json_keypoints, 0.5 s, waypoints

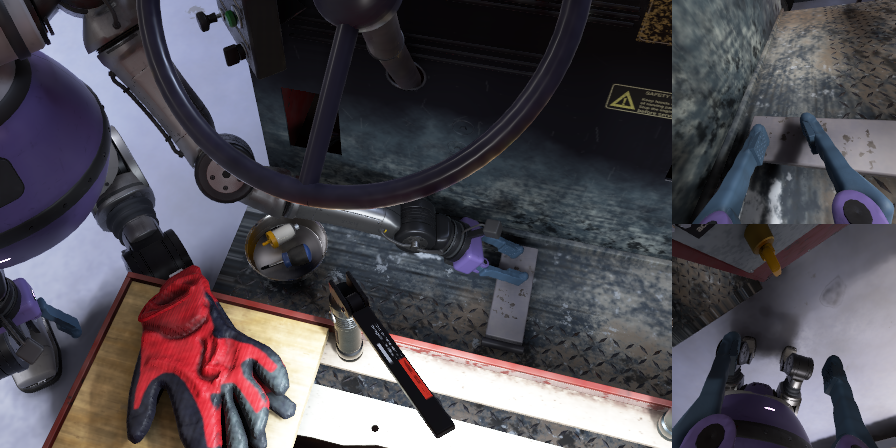R 403 -17 285, 0 0 -100, 0 -100 0, 100. L 529 721 43, 46 71 -54, 87 -49 9, 41. Camera 1001 179 1217, -50 22 -84, 48 87 -5
{"right": {"points": [402.9, -17.2, 404.8, 403.3, 43.3, 285.1, 403.3, -76.7, 284.5]}, "left": {"points": [473.9, 635.5, 107.5, 555.0, 705.7, 45.7, 502.1, 735.4, 40.0]}}

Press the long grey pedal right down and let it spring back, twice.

{"right": {"points": [404.5, -14.9, 404.1, 404.5, 45.1, 284.1, 404.5, -74.9, 284.1]}, "left": {"points": [473.9, 635.3, 129.0, 554.8, 700.7, 61.7, 501.3, 730.1, 54.1]}}
